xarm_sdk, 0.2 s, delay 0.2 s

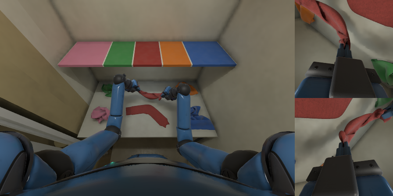R 563 -122 989, 44 37 -82, 37 76 54, 4. L 627 76 988, 37 -44 -82, -13 85 -51, 5. Base. Head 0 54. Camera 103 0 1598, 58 0 -81, 0 -100 0
right.set_servo_cartesian([563.4, -122.4, 988.9, 146.7, 11.6, 146.5])
right.set_gripper_position(40)
left.set_servo_cartesian([627.1, 75.8, 987.9, -148.0, 14.7, -162.0])
left.set_gripper_position(42)
base.move(0.0, 0.0, 0.0)
head.move(0.1, 54.3)

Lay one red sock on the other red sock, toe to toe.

right.set_servo_cartesian([585.6, -143.1, 967.6, 146.5, 14.1, 143.7])
right.set_gripper_position(30)
left.set_servo_cartesian([656.6, 56.6, 968.2, -148.9, 16.3, -159.9])
left.set_gripper_position(0)
base.move(0.1, 0.0, 0.0)
